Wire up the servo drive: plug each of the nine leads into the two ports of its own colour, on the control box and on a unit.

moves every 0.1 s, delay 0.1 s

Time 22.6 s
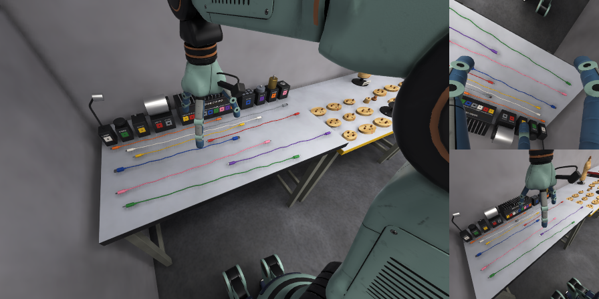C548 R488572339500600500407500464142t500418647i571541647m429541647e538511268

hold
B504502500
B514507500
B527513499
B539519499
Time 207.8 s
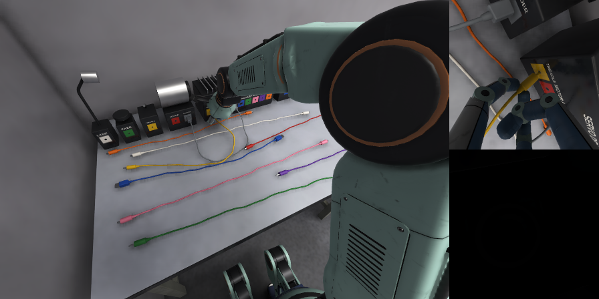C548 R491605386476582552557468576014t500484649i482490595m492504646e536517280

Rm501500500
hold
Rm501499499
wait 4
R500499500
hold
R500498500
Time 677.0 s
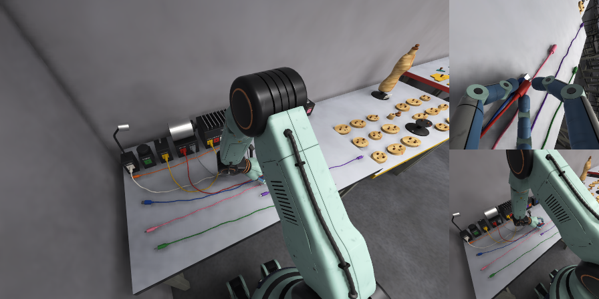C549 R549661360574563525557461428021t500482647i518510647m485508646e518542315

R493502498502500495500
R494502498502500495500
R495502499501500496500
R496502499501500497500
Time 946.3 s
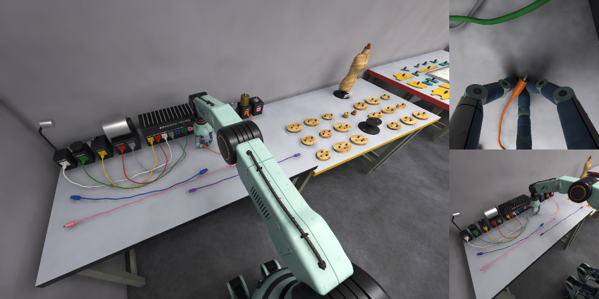C548 R474664412500600500562500579014t500480648i510506647m490506647e511582335

Rt500507497
Rt500507497i500498499m501498500
R500498500i500496499m501497500
R500497501m501496500
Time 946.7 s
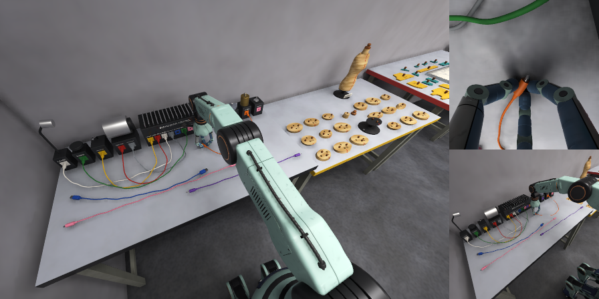C548 R474664412500600500562500579013t500483647i510508647m490507647e511583335

R500495500t500505499i499495499m501496499
R501494500t500504499i498495498
R500493500
R500494500
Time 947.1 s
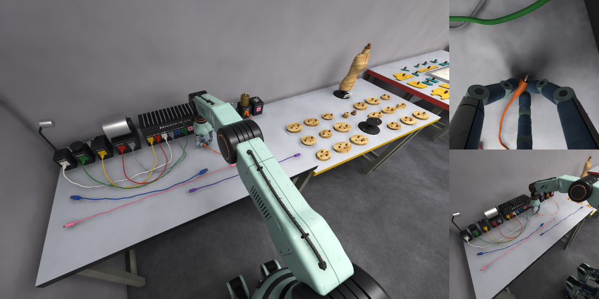C548 R474662412500600500562500579012t500482648i510506647m490507647e511581335

R500496500
R500498500
hold
hold
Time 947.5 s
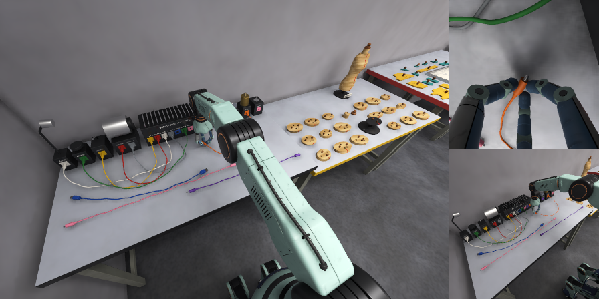C548 R474660412500600500562500579012t500482648i510506646m490507647e511580335

R500500499500499500500
R501501497500498500500
R501500494500495500500
R501499491500493500500
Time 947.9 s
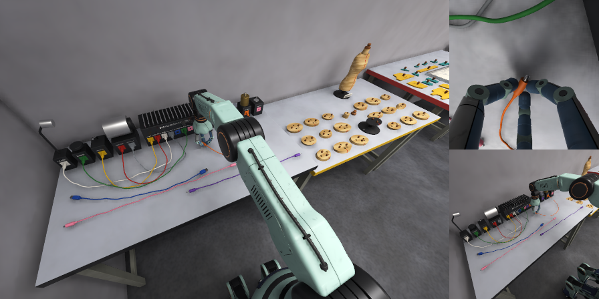C548 R474660411500600500560500580012t500482648i510506646m490507647e511579334

R502498489500491500500
R503498488500490500500
R503498487500489500500
R502498487500489500500
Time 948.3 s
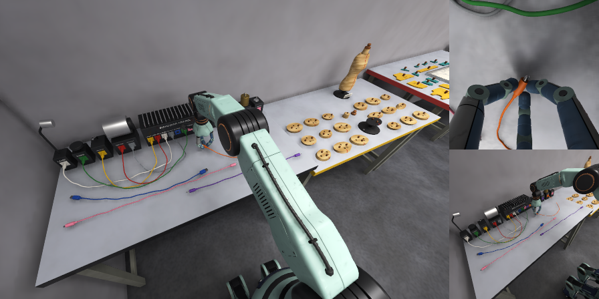C548 R475660406500600500548500588012t500482648i510506646m490507647e512570332

R502498487500489500500
R502498487500489500500
R501499487500489500500
R501499487499489500500
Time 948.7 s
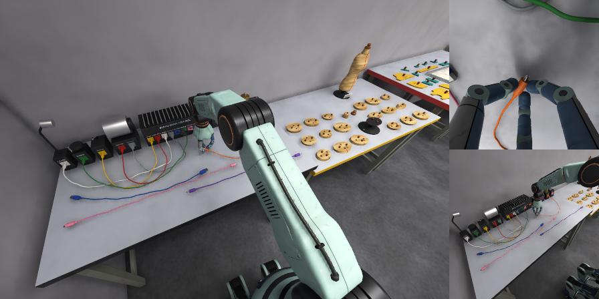C548 R476659400500600500532500595012t500482648i510506646m490506647e512562329

R501499487499489499500
R500499488500489499500
R499498488500489500500
R500498487499489500500
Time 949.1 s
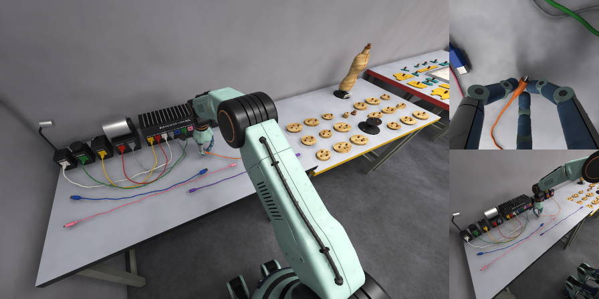C548 R476658394500600500515500599012t500482648i510506646m490506647e512556326

R501499487499489500500
R501500487500489500500
R500499487500489500500
R501500486500489500500
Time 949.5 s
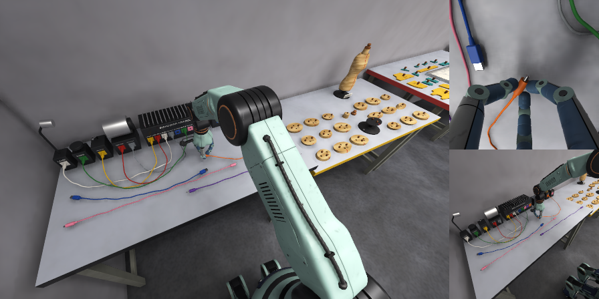C548 R477658389500600500498500600012t500482648i510506646m490506647e513552324

R501500487500489500500
R501500486499489500500
R501500487500489500500
R501500487500489500500
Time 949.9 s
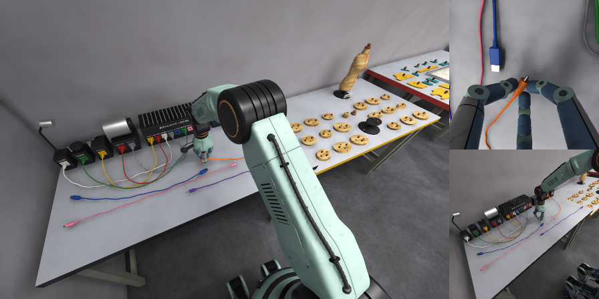C548 R477658383500600500482500598012t500482648i510506646m490506647e513547321

R501499487500489500500
R500499487499489500500
R500500487499489500500
R500500488500489500500
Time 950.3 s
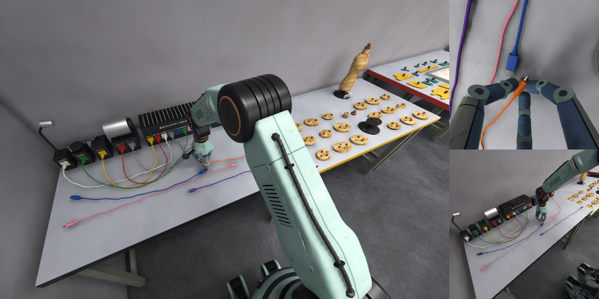C548 R477658377500600500465500594012t500482648i510506646m490506647e513543318

R501500489500491500500
R501500491500493500500
R501500495500496500500
R501501497500498500500
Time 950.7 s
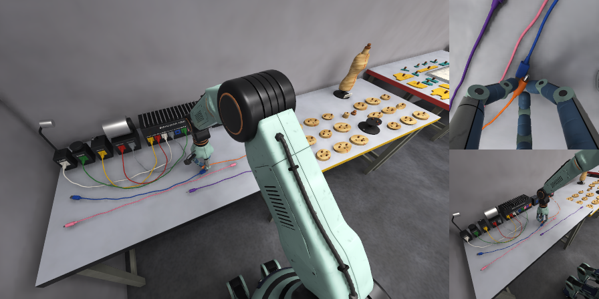C548 R478658373500600500453500588012t500482648i510506646m490506647e514541316

R501501499500499500500
R500500499
hold
hold
R498502500t500504498i500500501m500499499
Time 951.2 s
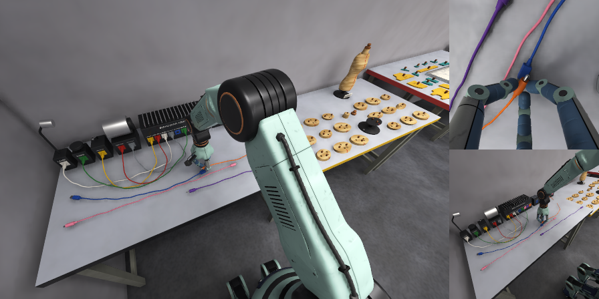C548 R478658372500600500452500588012t500482648i510506646m490506647e514540315

R497505499t500506498
R497506499t500508496i501499501m499498498
R498505499t500510496m500497498
R499504500t500510495i500496499m500495498
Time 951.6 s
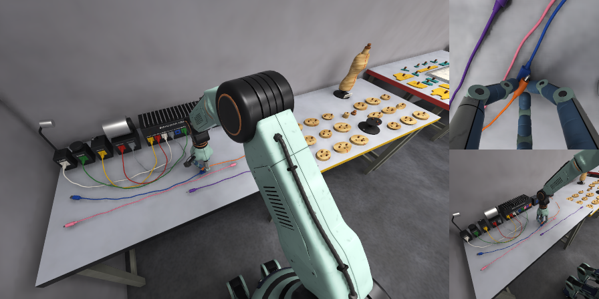C548 R477660372500600500452500588012t500483647i510508648m490507647e513541316

R500503500t500511495i500494497m501494498
R500503500
hold
Rt500500501i500497500m501497501
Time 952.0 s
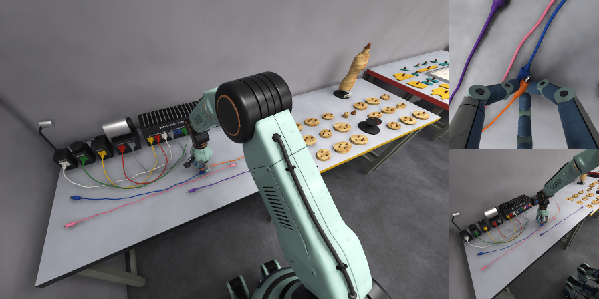C548 R476661372500600500452500588012t500485646i510508646m489508646e512542316

Ri500495501m501496502
Rt500489500i502498501m498498501
Rt500488497i504499500m496500500
Rt500489496i505502499m493503499
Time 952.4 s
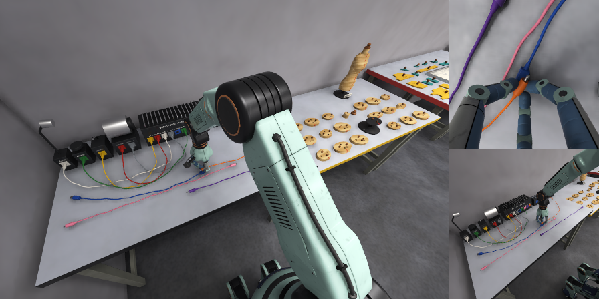C548 R476661372500600500452500588013t500481648i510507647m490506648e512542316

Rt500495498i503503499m497503498
Rt500502501i501502500m500501499
Rt500504502i499500500
Rt500504502m501499501
